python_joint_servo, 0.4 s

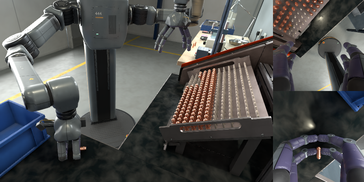R joints 66 37 -64 59 -114 91 23, 740 -267 3, -1 -3 -100, -100 9 0, 0, tips 22 -9 155, 22 7 156, -22 15 156, -22 -15 156. L joints 81 79 -58 119 -80 111 -49, 440 290 281, 0 0 -100, 0 -100 0, 151, tips 22 88 176, 22 -88 176, -22 -88 176, -22 88 176. Torso joints 629. Camera 1220 -228 546, -79 33 -51, 35 93 7
right.servo_j([1.159, 0.645, -1.110, 1.026, -1.982, 1.584, 0.395])
right.gripper.move(0.000)
right.move_thumb(0.022, -0.009, 0.155)
right.move_index(0.022, 0.007, 0.156)
right.move_middle(-0.022, 0.015, 0.156)
right.move_ring(-0.022, -0.015, 0.156)
left.servo_j([1.408, 1.383, -1.015, 2.071, -1.400, 1.932, -0.859])
left.gripper.move(0.151)
left.move_thumb(0.022, 0.088, 0.176)
left.move_index(0.022, -0.088, 0.176)
left.move_middle(-0.022, -0.088, 0.176)
left.move_ring(-0.022, 0.088, 0.176)
torso.move(0.629)

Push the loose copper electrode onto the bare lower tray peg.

right.servo_j([1.166, 0.650, -1.108, 1.036, -1.978, 1.597, 0.399])
right.move_thumb(0.022, -0.008, 0.155)
right.move_index(0.022, 0.004, 0.155)
right.move_middle(-0.022, 0.012, 0.155)
right.move_ring(-0.022, -0.012, 0.155)
left.servo_j([1.408, 1.384, -1.015, 2.071, -1.400, 1.931, -0.859])
